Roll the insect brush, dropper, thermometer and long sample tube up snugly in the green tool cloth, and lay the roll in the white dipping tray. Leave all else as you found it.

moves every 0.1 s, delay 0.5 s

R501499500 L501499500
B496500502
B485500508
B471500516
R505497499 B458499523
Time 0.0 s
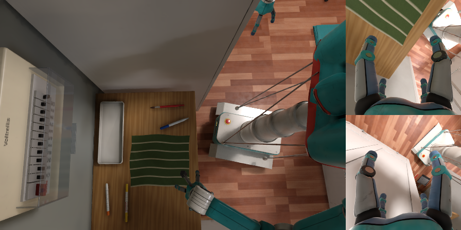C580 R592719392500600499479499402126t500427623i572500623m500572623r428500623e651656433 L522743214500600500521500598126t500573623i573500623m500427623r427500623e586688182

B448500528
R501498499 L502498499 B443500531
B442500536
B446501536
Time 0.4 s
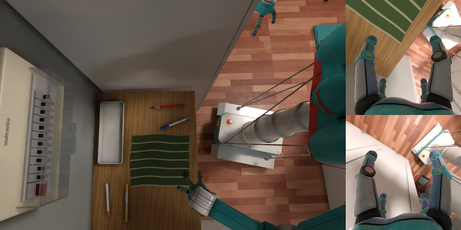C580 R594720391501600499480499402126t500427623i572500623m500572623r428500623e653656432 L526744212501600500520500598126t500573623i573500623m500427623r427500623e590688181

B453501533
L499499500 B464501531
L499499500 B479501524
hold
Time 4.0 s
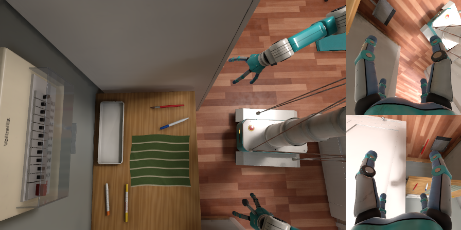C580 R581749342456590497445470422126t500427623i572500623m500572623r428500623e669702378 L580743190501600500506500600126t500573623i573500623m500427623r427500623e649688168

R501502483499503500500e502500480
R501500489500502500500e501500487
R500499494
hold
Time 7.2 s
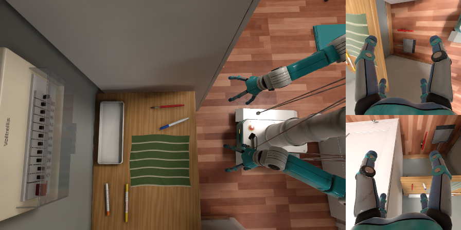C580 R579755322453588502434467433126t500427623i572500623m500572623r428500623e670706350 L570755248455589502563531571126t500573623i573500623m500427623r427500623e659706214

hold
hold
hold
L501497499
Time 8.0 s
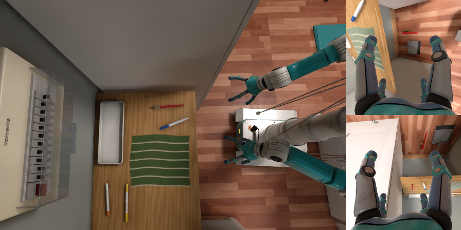C580 R579755322453588502434467433126t500427623i572500623m500572623r428500623e670706350 L569754254450587503565535567126t500573623i573500623m500427623r427500623e660706220

hold
B501500504
B506500512
B512500525
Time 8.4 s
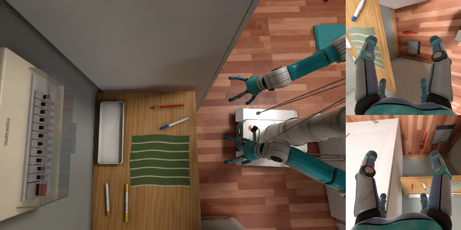C580 R579755322453588502434467433126t500427623i572500623m500572623r428500623e670706350 L570753254450587503565535567126t500573623i573500623m500427623r427500623e661706219

B518501536
L499500499 B523501546
B528502553
R500499499 L500499499 B532503556
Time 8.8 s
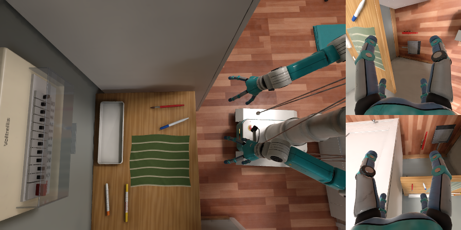C580 R579754322453588502434467432126t500427623i572500623m500572623r428500623e670706350 L569753254450587503565536567126t500573623i573500623m500427623r427500623e660706220

B536504562
B539505565
B541507567
B541508564
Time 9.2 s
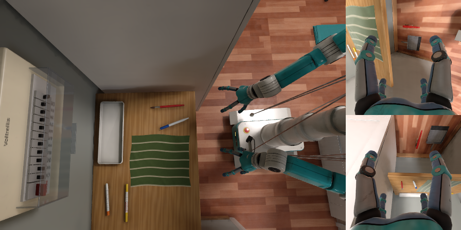C580 R566754309453588496443467425126t500427623i572500623m500572623r428500623e656706348 L565753240450587496556536575126t500573623i573500623m500427623r427500623e660706218

B541510561
B540512557
B538513552
B536514546
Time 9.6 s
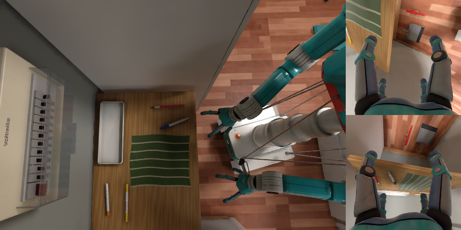C580 R547754282455588486461467414126t500427623i572500623m500572623r428500623e627706341 L561753214452587485539535585126t500573623i573500623m500427623r427500623e659706214

B534516538
B530517529
B525518520
B519519509
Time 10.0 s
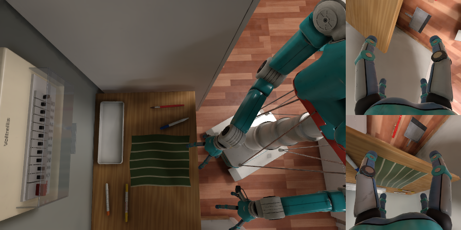C580 R533755250460588476482467407126t500427623i572500623m500572623r428500623e597706326 L563753188457587475518535592126t500573623i573500623m500427623r427500623e658706210

B513520497
R501497502
L500497502 B506521476
L500498502 B511520475
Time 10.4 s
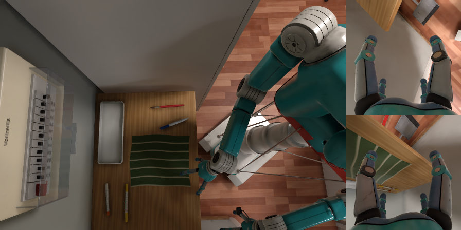C580 R527755226464588470498467406126t500427623i572500623m500572623r428500623e577706310 L567753169462587468502535594126t500573623i573500623m500427623r427500623e657706207

B517519461
R498500498500501500500 B523518439
R498500501 L498499500 B529517421
B533515410
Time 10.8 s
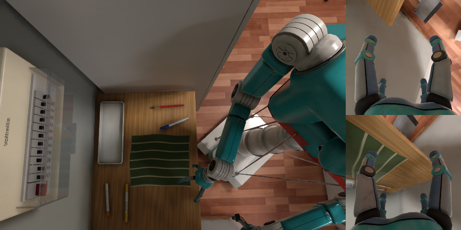C580 R524755222465588470499467406126t500427623i572500623m500572623r428500623e571706305 L565753166462587468501535594126t500573623i573500623m500427623r427500623e655706205

L499498501 B536512403
R499499500 B540510396
R499499501 B542508391
L500499500500501500500 B543505391
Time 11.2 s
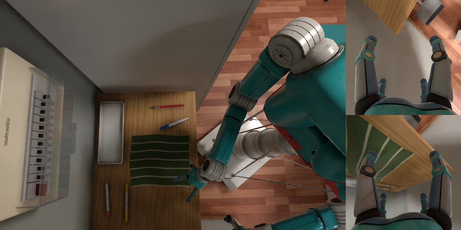C580 R516754223462588472493467406126t500427623i572500623m500572623r428500623e568706303 L553753165460587470506535593126t500573623i573500623m500427623r427500623e647706199

B543502394
L500499501 B541499400
B539497410
B535495424
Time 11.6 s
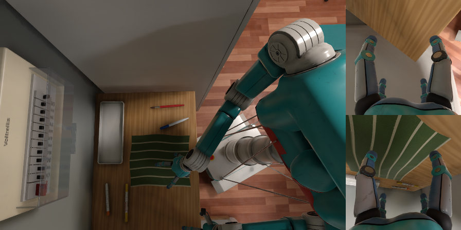C580 R498754237458588480474467409126t500427623i572500623m500572623r428500623e565706305 L523753172455587478524535590126t500573623i573500623m500427623r427500623e623706188

B530493444
R501498499 L501498499500499500500 B523492465
L501498499 B516490486
R501497498 L503497498 B509489498
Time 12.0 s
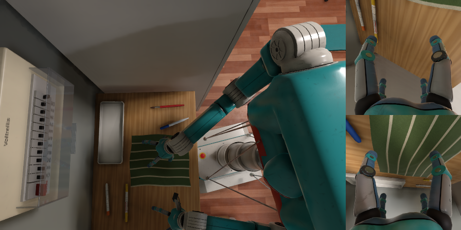C580 R483755258454588491453467419126t500427623i572500623m500572623r428500623e564707308 L490753190451587490547535581126t500573623i573500623m500427623r427500623e591706180

hold
hold
hold
hold
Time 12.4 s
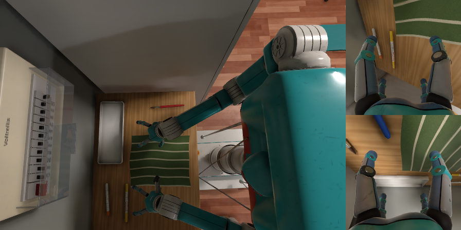C580 R475755275453588499439467428126t500427623i572500623m500572623r428500623e565707309 L471754206451587498560535572126t500573623i573500623m500427623r427500623e566706179

hold
L501499500
hold
hold
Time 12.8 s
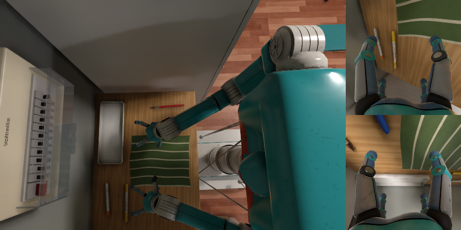C580 R474754274453588499439467428126t500427623i572500623m500572623r428500623e562706309 L470753205450587498559535572126t500573623i573500623m500427623r427500623e564706179

hold
B500500500
hold
Re500504500 Le500504500
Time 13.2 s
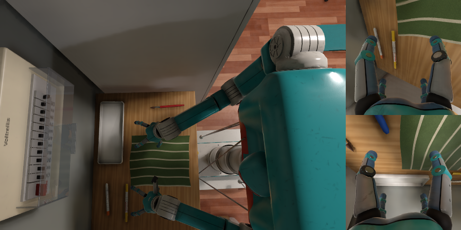C580 R474754274453588499440467428126t500427623i572500623m500572623r428500623e562706309 L470753205450587498559535572126t500573623i573500623m500427623r427500623e564706179

Re500507500 Le500507500
Re500510500 Le500510500
Re499511500 L500497500e500511500
Re499513500 Le499513500
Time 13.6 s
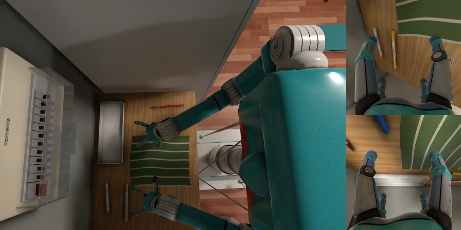C580 R474754274453588499440467428126t500427623i572500623m500572623r428500623e562706309 L470753205450587498559535572126t500573623i573500623m500427623r427500623e564706179

R500497500e499515499 Le499515500
Re498516499 Le499517501
Re498518499 Le498518501
Re497519499 Le497519501
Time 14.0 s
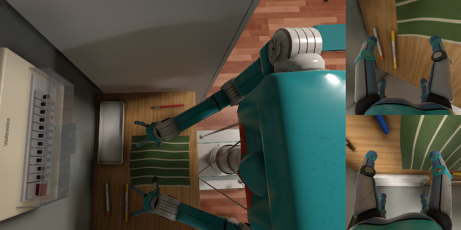C580 R474755274453588499440467428126t500427623i572500623m500572623r428500623e562709309 L470753205450587498559535572126t500573623i573500623m500427623r427500623e564708179

Re496520499 Le497520501
Re496520498 Le496520501
Re495520498 Le495520501
Re494519498 Le495519502
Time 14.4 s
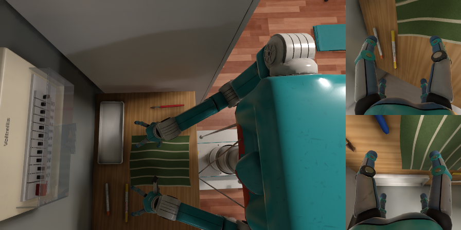C580 R474754274453588499440467428126t500427623i572500623m500572623r428500623e562715309 L470753205450587498559535572126t500573623i573500623m500427623r427500623e564715179

Re494519497 Le495519502
Re494519497 Le494519502
Re493519497 Le493519502
Re492519497 Le493519502
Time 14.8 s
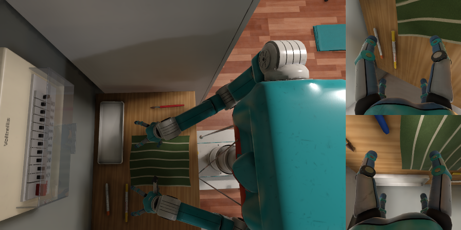C580 R474754274453588499440467428126t500427623i572500623m500572623r428500623e560724308 L470753205450587498559535572126t500573623i573500623m500427623r427500623e562723179

Re492518496 Le492518502
Re492518496 Le492518502
Re492516497 Le492516502
Re493513497 Le493513502
